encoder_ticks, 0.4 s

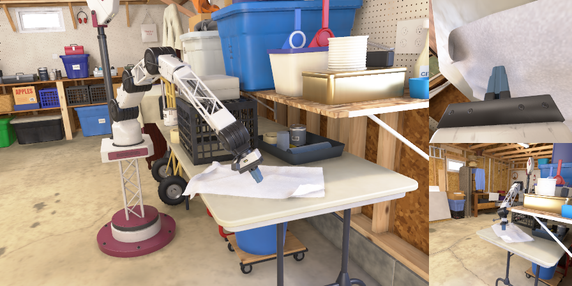R joints 71 54 9 58 27 35 -145, 471 -1153 782, 39 -32 -86, -71 49 -50, 0. Camera -3 -2274 1270, 25 93 -27, 96 -28 -6
2855,2667,2149,2710,2354,2449,403,0

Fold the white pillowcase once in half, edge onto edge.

2856,2678,2159,2702,2391,2426,366,0
